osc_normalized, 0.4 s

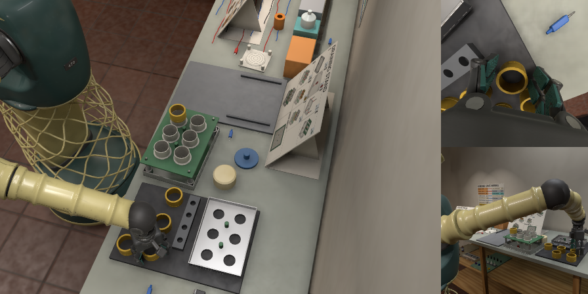R 864 -370 46, 0 0 -100, -51 -86 0, 70. Camera 1346 -692 1354, -33 48 -82, 83 56 -1

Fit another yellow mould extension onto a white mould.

[-0.003, 0.002, -0.005, 0.000, 0.000, 0.000, 0.46]
